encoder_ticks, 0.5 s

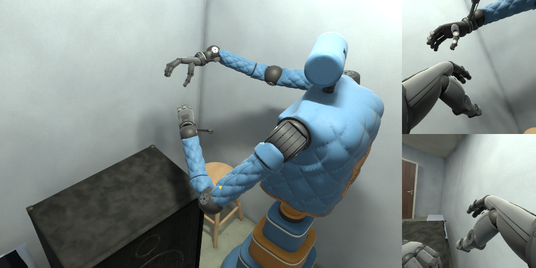R joints 74 1 -43 45 101 -50 -27, 648 97 1263, -7 72 -69, 61 58 55, 72, tips 17 2 124, 28 91 125, 6 91 125, -17 92 121. L joints 25 36 -31 107 59 -31 1, 543 118 1096, 35 -55 -76, -70 39 -60, 72, tips 17 -2 124, 28 -91 125, 6 -91 125, -17 -92 121. Torso joints 505. Camera -267 1078 2036, 48 -62 -63, -76 -65 6
2886,2062,1554,2566,3197,1474,1740,72,17,2,124,28,91,125,6,91,125,-17,92,121,2336,2463,1699,3264,2717,1691,2056,72,17,-2,124,28,-91,125,6,-91,125,-17,-92,121,505

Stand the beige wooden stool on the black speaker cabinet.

2685,2064,1784,2630,3331,1540,1315,73,17,2,123,27,91,124,6,92,125,-17,92,121,2231,2358,1659,3190,2619,1946,1945,72,17,-2,124,28,-90,125,6,-91,125,-17,-92,121,505
